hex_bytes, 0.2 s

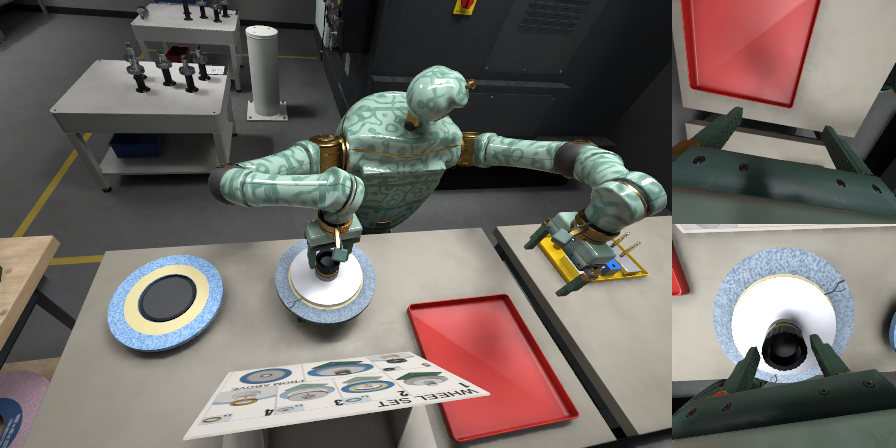R 41 566 406, -1 100 1, -94 0 -33, 70. L 517 500 373, -2 100 2, -15 -2 99, 110. Base. Camera 731, 7 74 67, 99 -10 0

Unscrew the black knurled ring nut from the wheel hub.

8097F88098018049FA5CA800800800800800800000800800800
